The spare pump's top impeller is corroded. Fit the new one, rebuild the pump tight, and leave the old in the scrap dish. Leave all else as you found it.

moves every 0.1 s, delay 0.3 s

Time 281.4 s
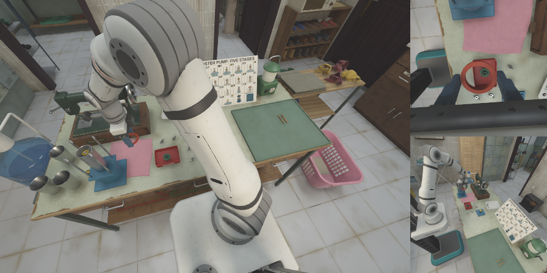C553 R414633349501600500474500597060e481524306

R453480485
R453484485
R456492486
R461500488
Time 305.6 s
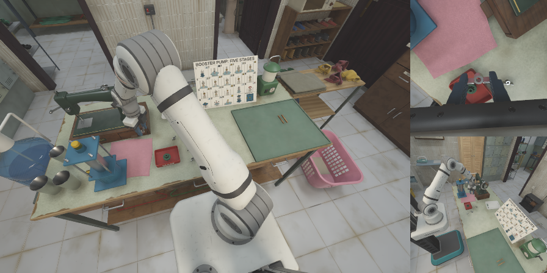C553 R415655378500600499525501597035e471540327

R470458482500492500500
R467460480500493500500
R464463478500493500500
R462467477499492500500
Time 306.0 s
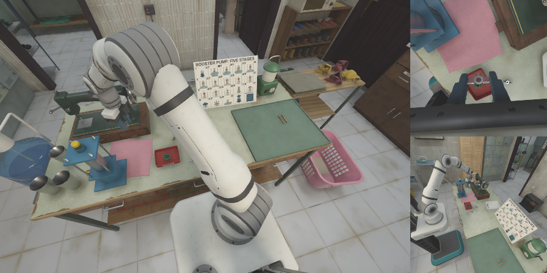C553 R406638371500600499515501599035e472536321

R458474475499492500500
R456482472500493500500
R456492472500493500500
R459499474500492501500
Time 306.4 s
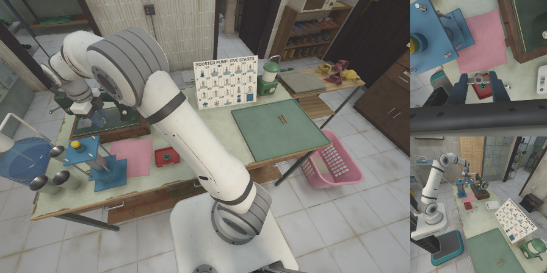C553 R390622362501600499504501600035e468536315

R465503479500492501500
R471503482500492500500
R477503485500492500500
R482504489500493500500
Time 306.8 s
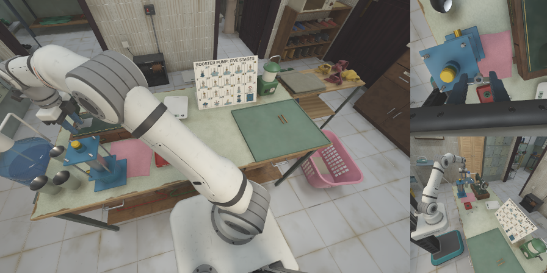C553 R372620350501600499492501600035e458543311

R489505493500493501500
R495507496500493501500
R499509498500494500500
R500509500500496500500
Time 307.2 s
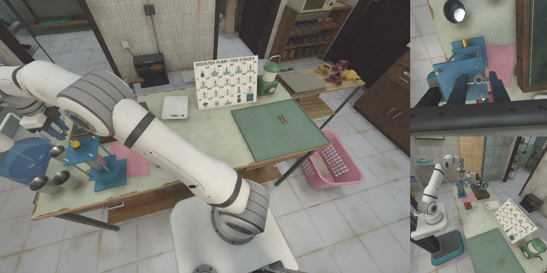C553 R363621344501600499482501598035e450550309

R500508500
R500506500
R500504500
R500504500
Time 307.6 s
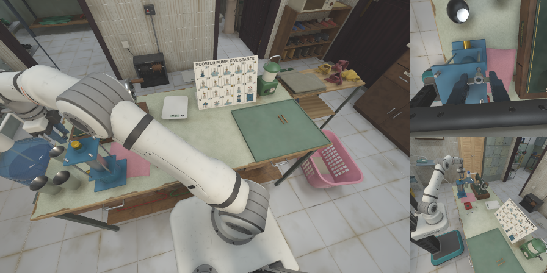C553 R362625344501600500474501597035e449551309

hold
hold
hold
R501501501
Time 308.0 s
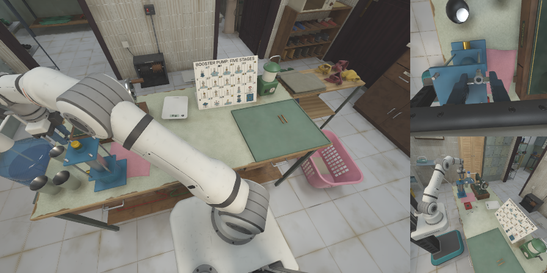C553 R362627344501600500474501597035e449551309

R501503501
R501504500
R501505500
R501505500
R500505500
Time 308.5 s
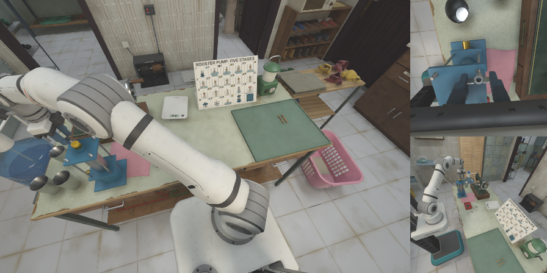C553 R362628344501600499474501597035e449552309

hold
hold
hold
hold
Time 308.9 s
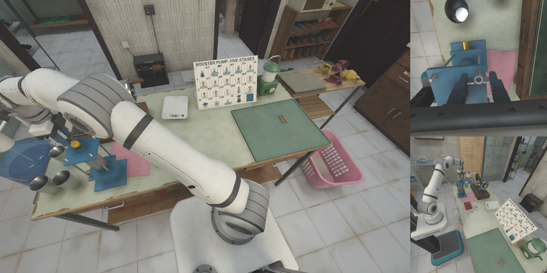C553 R362629344500600500474500597035e449552309

R501502500
R501505500
R501506500
R501506500500503500500
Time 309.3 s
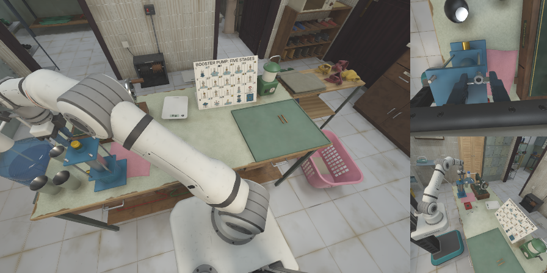C553 R362630344500600499474501597035e449552309

R501503500500522500500
R502501500500542500500
R502501499500552500500
R502501499499550499500
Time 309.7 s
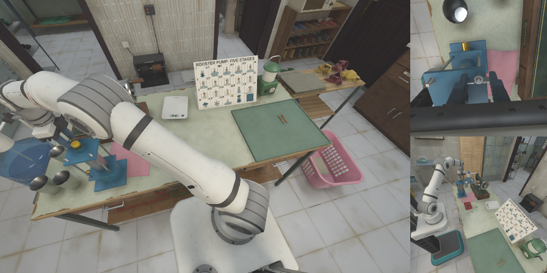C553 R362632344500600499479501598035e448552309

R502501499499532500500
R502501499499513500515
R502501499499503499510
hold
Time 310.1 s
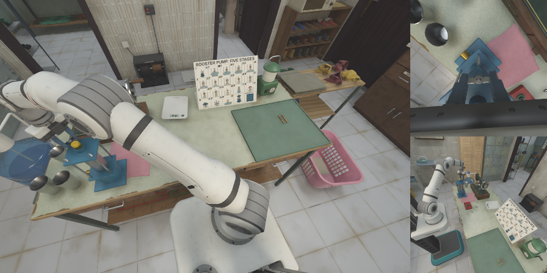C553 R363632345500600499546501589035e448552309

R501499500500500500500
R501499499
R506499496
R511499493
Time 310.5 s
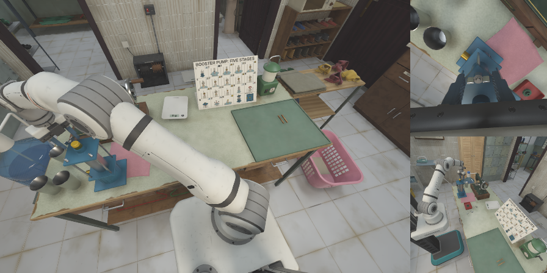C553 R363633344500600499550501587045e448553309

R512498498
R506499505
R490500514500496500500
R476501518500492500500
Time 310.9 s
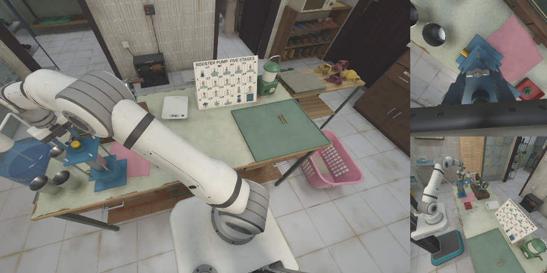C553 R367632343500600499550501587045e450550309

R478501516500491500500
R488501513500491500500
R499500515500491500500
R504500518500491500500
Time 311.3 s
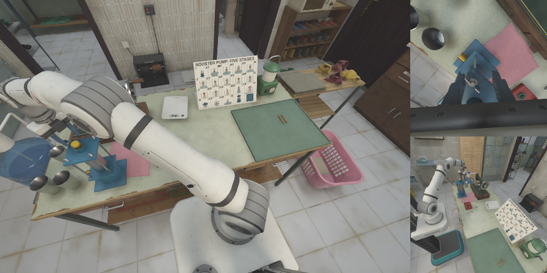C553 R361632348500600499544501590045e447554311

R506500516500491500500
R508499509500491501500
R516499500500491501500
R524499496500491500500
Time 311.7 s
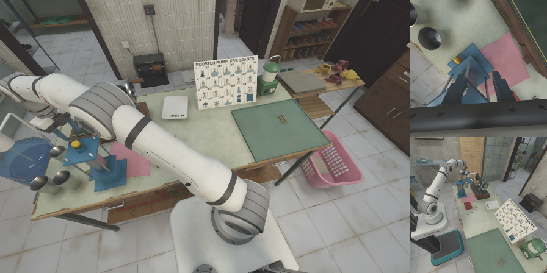C553 R361633355501600499531501595045e445560315

R521499493500490499500
R511498491500490500500
R501499486500490500500
R498499481500491500500
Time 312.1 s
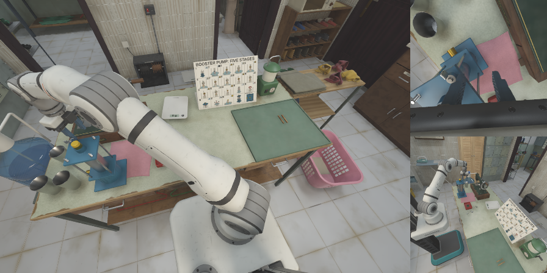C553 R367632355500600499518501598045e449554315

R495499484500491500500
R490499489500491500500
R479500494500491499500
R471501497500491500500
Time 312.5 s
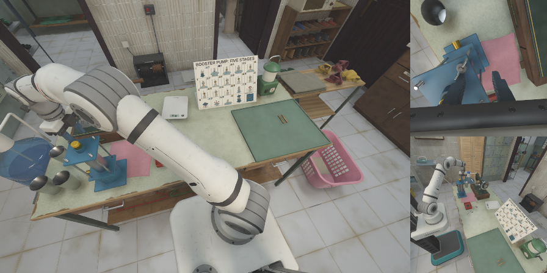C553 R368632349500600499505501600045e452549312

R474501500500491500500
R483501504500491500500
R491500511500491501500
R495500517500491501500
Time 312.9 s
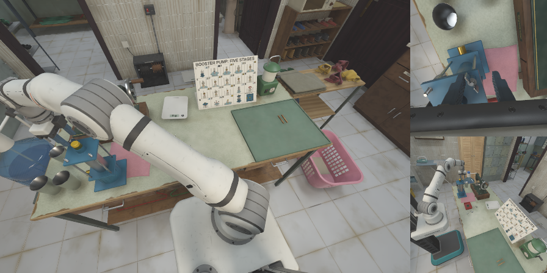C553 R359632347501600499491501600045e446556311

R498500516500491500500
R502500513500491500500
R514500510500490500500
R524499509500490500500
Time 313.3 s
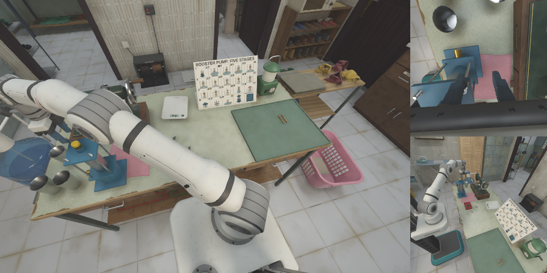C553 R355632351501600499478501597045e442564314

R523499504500491500500
R514500498500491500500
R507501489500491500500
R506500483500491500500
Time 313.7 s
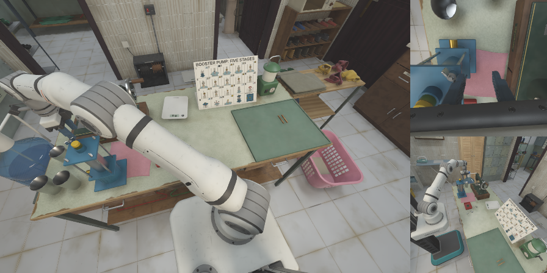C553 R361632355501600499464501593045e445560316

R503500483500491500500
R496500485500490500500
R484500484500490500500
R476500482500491500500
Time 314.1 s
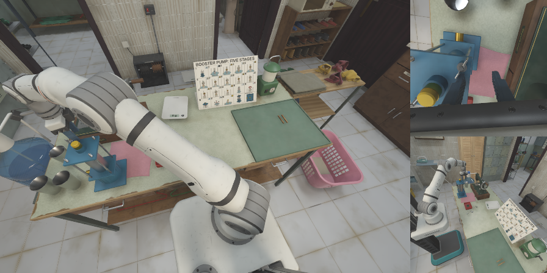C553 R365632350501600499452501588045e449554313

R477500486500491500500
R483500494500491500500
R486500506500491500500
R486500512500491500500
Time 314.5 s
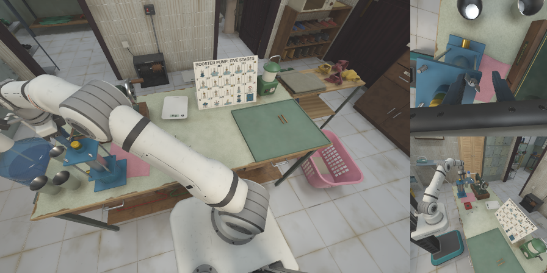C553 R358632343501600500440501580045e446556310

R489500513500491500500
R496500512500491501500
R508500516500491501500
R517499520500491500500
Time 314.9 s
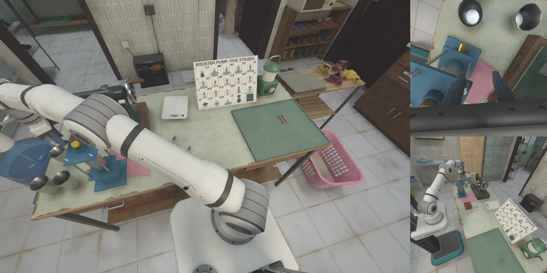C553 R352632345502600500430501571045e441565312

R517499515500491500500
R513499506500490500500
R513499495500490500500
R515499489500491500500
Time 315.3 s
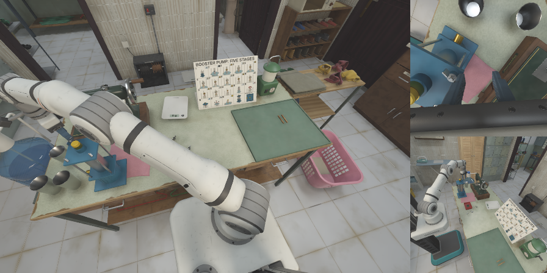C553 R355633352501600500421501562045e441566315

R512498487
R506498487
R500500490
R499500493
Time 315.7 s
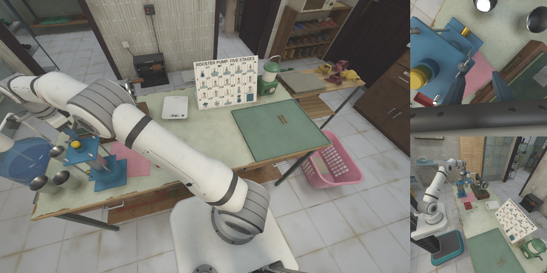C553 R361632349501600500414501551045e446558314

R504500495
R508500495
R504499492
R497499490
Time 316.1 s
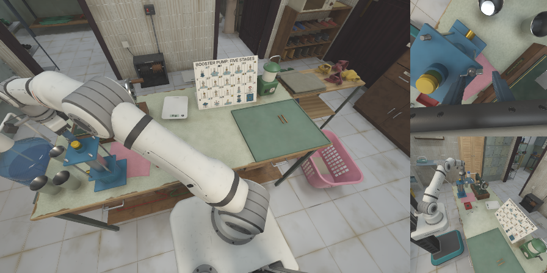C553 R362632346501600500414501550045e447555312

R495500492
hold
hold
hold
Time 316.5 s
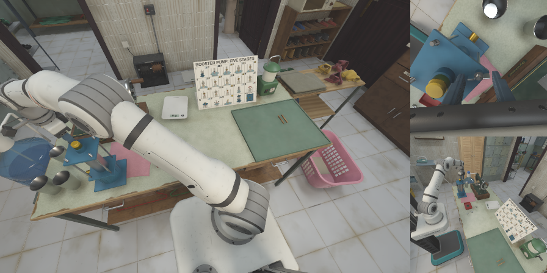C553 R362632342501600500414501550045e448552310

R500500500500499500460
R500500500500499500460
R500499500500500500460
R500500500500500500463
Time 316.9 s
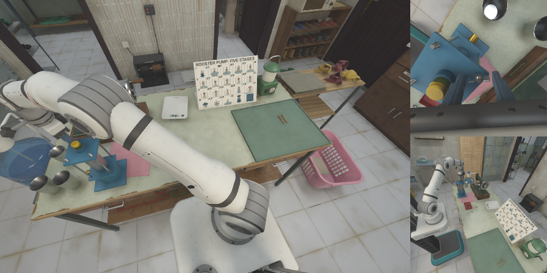C553 R362632342501600500414501550045e448552310

R500500500500503500500
R500500500500518500500
R500500500500534500500
R500500500500542500500
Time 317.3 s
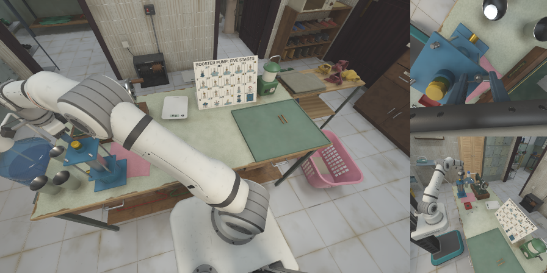C553 R362632342501600500413501550035e448553310

R500500500500544499500
R500500499500544499500
R500500499500542500500
R500500499500536500500
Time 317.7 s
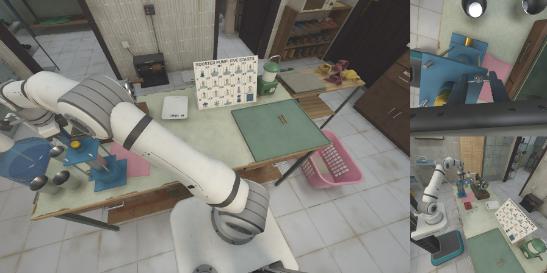C553 R362632343500600499447501585035e448553310

R500500499500530500500
R500500499500523500500
R501500499500518500500
R501500500500514500500
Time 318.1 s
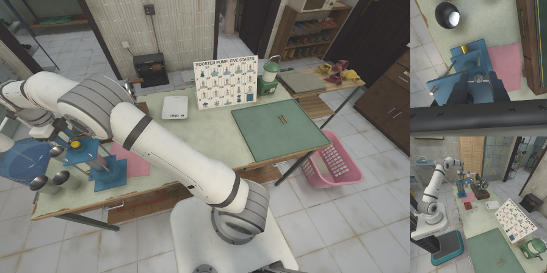C553 R362632344500600499501501600035e448553309

R501500500500511500500
R500500500500508500500
R500500500500505500500
hold
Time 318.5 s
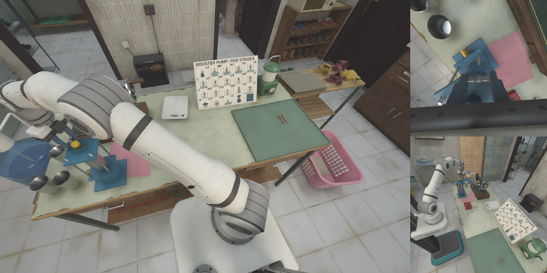C553 R363632344500600499526501597035e448552309

R500500500500501500500
hold
hold
R500500500500500500515
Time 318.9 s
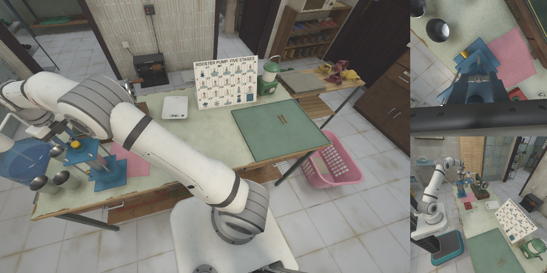C553 R363632344500600499532501595035e448553310

R500500500500500500510
hold
hold
hold
hold
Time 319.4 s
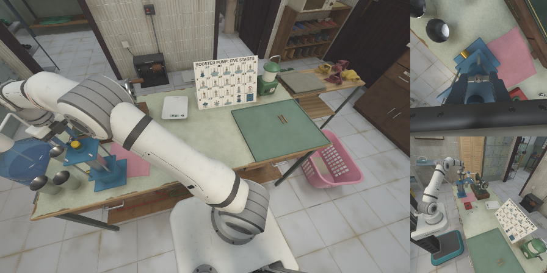C553 R363632344500600499533501595042e448553310

R501491500
R501482500
R502474500
R505473502500501500500
R512477506
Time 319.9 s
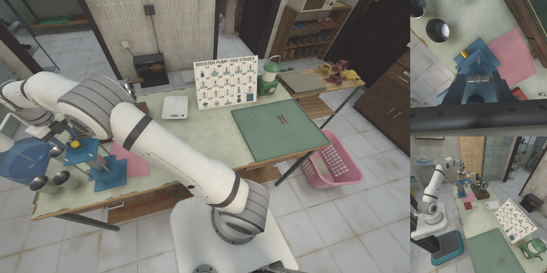C553 R363631344500600499533501595045e448552309

R521484512500502500500
R531489518
R539493523500501500500
R545496526500501500500
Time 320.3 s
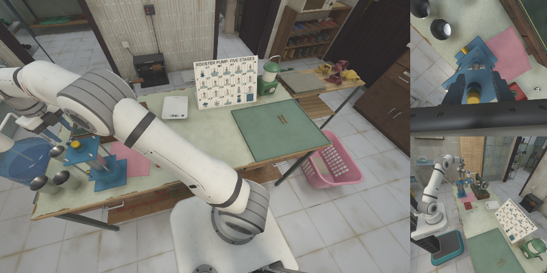C553 R365621346500600499533501594045e452548309

R548500527500502500500
R548506527
R547512527500501499500
R545519526500501499500
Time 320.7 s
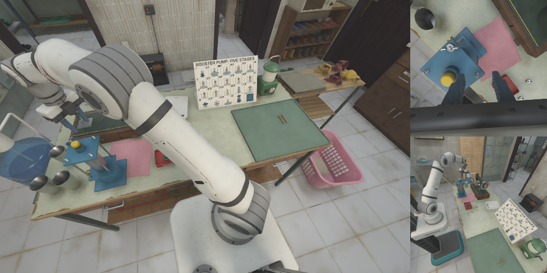C553 R381618355500600499535501594045e462539311

R543525524500502499500
R540531523
R537534523500501500500
R536537522500501500500
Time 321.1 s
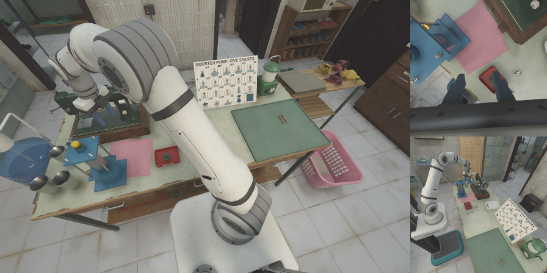C553 R400623366500600499537501593045e473532315

R536539520500502500500
R534541519
R532543518501501500500
R529544518501501499500
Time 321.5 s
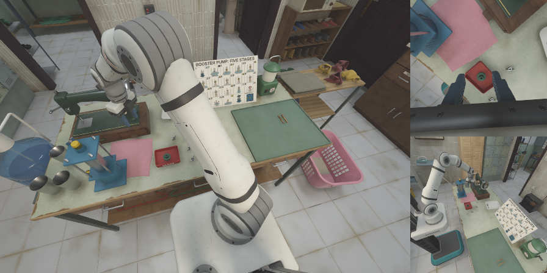C553 R417637376500600498539502592045e478532321

R528545518500502499500
R528544518500502500500
R530544518
R528543516501501500500
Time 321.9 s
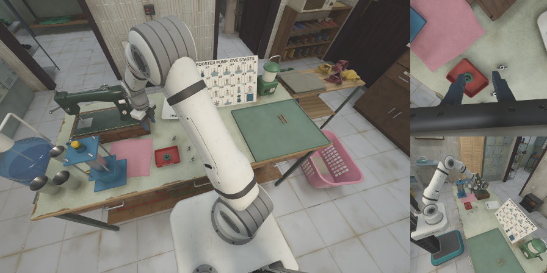C553 R430655384500600499541501591045e479537330

R526542514
R521536511500502500500
R516528507
R510521503501502500500
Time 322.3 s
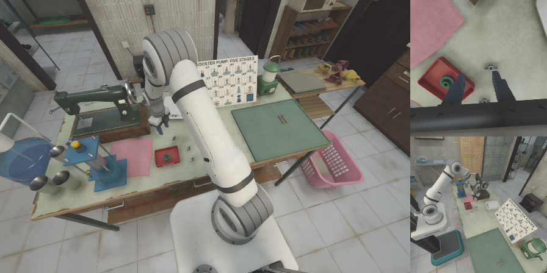C553 R442674392500600499543501590045e479545341

R505517501
R502509500
R501503500
hold
